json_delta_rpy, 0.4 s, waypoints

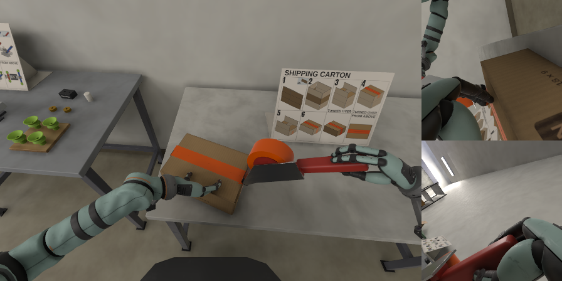R 321 -267 303, 44 74 -50, 20 46 86, 16, tips 13 24 104, 16 52 105, 2 52 106. L 384 22 114, 74 -36 -56, 39 92 -7, 81, tips 11 7 102, 17 -82 106, 3 -90 105. Base. Head 0 45. Camera 117 -1 620, 64 0 -77, 0 -100 0

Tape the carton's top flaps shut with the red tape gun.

{"right": {"position": {"x": -4.3, "y": -14.7, "z": -38.5}, "rotation": {"roll": 3.3, "pitch": -1.7, "yaw": -0.6}, "grip": 0.01, "thumb": {"thumb_x": 3.2, "thumb_y": 29.0, "thumb_z": -11.9}, "index": {"index_x": 0.5, "index_y": -21.9, "index_z": -10.8}, "middle": {"middle_x": 2.0, "middle_y": -10.0, "middle_z": -5.1}}, "left": {"position": {"x": 1.8, "y": 1.4, "z": -7.5}, "rotation": {"roll": 1.4, "pitch": -0.1, "yaw": 0.2}, "grip": 0.82, "thumb": {"thumb_x": 4.8, "thumb_y": -1.0, "thumb_z": -0.2}, "index": {"index_x": 7.0, "index_y": 7.0, "index_z": 1.2}, "middle": {"middle_x": -0.6, "middle_y": 0.3, "middle_z": 0.4}}, "base": {"forward": 0.0, "left": 0.1, "turn_left": 0.0}}
